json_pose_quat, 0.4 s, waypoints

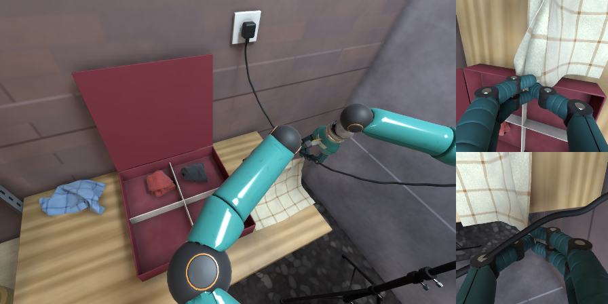R 661 -184 887, 31 1 -95, 95 3 31, 0, tips 0 -6 144, 12 7 146, -12 6 146. L 652 38 886, 31 1 -95, -95 -3 -31, 0, tips 0 4 143, 12 -3 145, -12 -5 145. Base. Camera 337 305 1447, 57 -32 -75, -40 -91 8
{"right": {"position": [0.661, -0.184, 0.887], "rotation": [0.109, 0.686, 0.710, 0.113], "gripper": 0.000, "thumb": [0.000, -0.006, 0.144], "index": [0.012, 0.007, 0.146], "middle": [-0.012, 0.006, 0.146]}, "left": {"position": [0.652, 0.038, 0.886], "rotation": [0.112, -0.709, 0.687, -0.109], "gripper": 0.000, "thumb": [0.000, 0.004, 0.143], "index": [0.012, -0.003, 0.145], "middle": [-0.012, -0.005, 0.145]}, "base": [0.000, 0.000, 0.000]}

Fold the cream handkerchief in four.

{"right": {"position": [0.661, -0.184, 0.888], "rotation": [0.111, 0.686, 0.710, 0.114], "thumb": [0.000, 0.000, 0.141], "index": [0.012, 0.000, 0.143], "middle": [-0.012, 0.001, 0.143]}, "left": {"position": [0.651, 0.038, 0.886], "rotation": [0.113, -0.709, 0.687, -0.110], "thumb": [0.000, -0.001, 0.140], "index": [0.012, 0.000, 0.143], "middle": [-0.012, 0.000, 0.143]}}
